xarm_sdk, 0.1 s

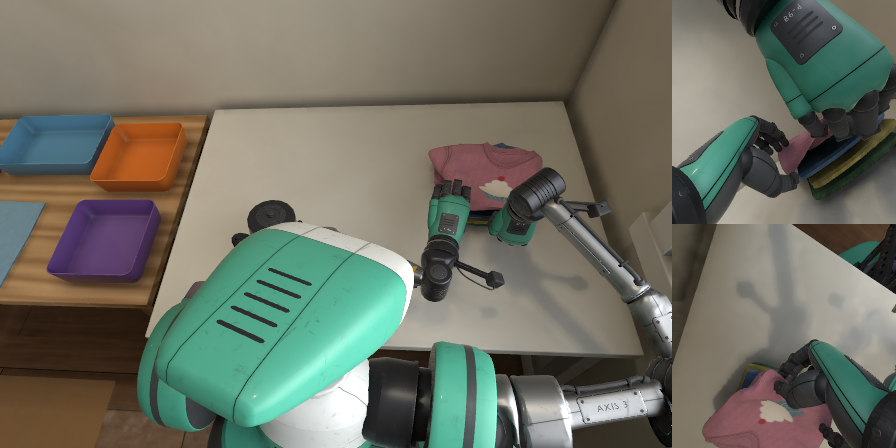R 540 -317 880, 81 -6 -58, -58 5 -81, 1, tips 18 42 123, 20 59 126, 4 57 125, -13 51 121, -28 53 109. L 551 -197 871, 74 -6 -66, -66 7 -75, 41, tips 15 -19 125, 21 -76 125, 4 -75 126, -12 -76 121, -27 -80 110. Base. Camera -11 -117 1642, 52 18 -84, 20 -98 -9
right.set_servo_cartesian([539.7, -316.5, 880.4, -125.4, 0.2, -94.5])
right.set_gripper_position(7)
right.move_thumb(17.5, 42.1, 122.9)
right.move_index(20.2, 58.8, 126.1)
right.move_middle(4.0, 57.0, 125.4)
right.move_ring(-12.9, 50.7, 121.2)
right.move_little(-27.7, 52.6, 109.2)
left.set_servo_cartesian([551.4, -197.4, 871.1, -131.6, 0.4, -95.3])
left.set_gripper_position(365)
left.move_thumb(15.1, -19.1, 124.6)
left.move_index(21.1, -75.7, 125.3)
left.move_middle(4.4, -74.9, 125.6)
left.move_ring(-12.4, -76.2, 121.4)
left.move_little(-27.3, -79.5, 109.5)
base.move(0.0, 0.0, 0.0)

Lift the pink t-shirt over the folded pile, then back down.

right.set_servo_cartesian([539.5, -316.5, 880.6, -125.4, 0.2, -94.5])
right.set_gripper_position(0)
right.move_thumb(19.2, 66.4, 110.8)
right.move_index(19.7, 40.4, 118.7)
right.move_middle(4.9, 48.6, 121.3)
right.move_ring(-12.9, 50.5, 121.2)
right.move_little(-27.7, 52.5, 109.2)
left.set_servo_cartesian([551.3, -197.3, 871.2, -131.6, 0.4, -95.3])
left.set_gripper_position(285)
left.move_thumb(15.1, -23.4, 124.6)
left.move_index(21.1, -70.7, 125.3)
left.move_middle(4.4, -68.9, 125.6)
left.move_ring(-12.4, -71.2, 121.4)
left.move_little(-27.3, -76.5, 109.5)
base.move(0.0, -0.1, 0.0)
